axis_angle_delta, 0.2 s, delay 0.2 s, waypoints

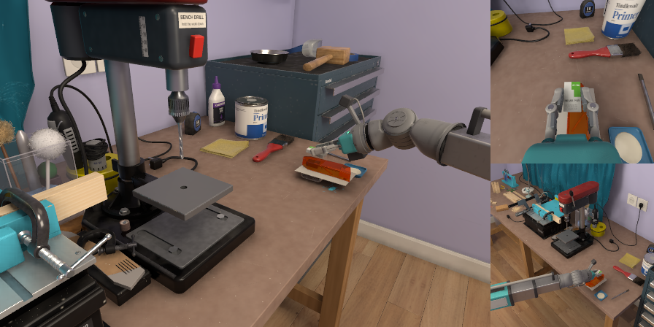R 809 378 838, 60 66 -44, 74 -68 -1, 25. Camera 96 685 1138, 90 -16 -41, -17 -99 2

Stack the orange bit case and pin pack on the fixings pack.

position: -1.1 -2.3 -1.8; rotation: -0.75 0.64 0.18 6.5; gripper: 0.0
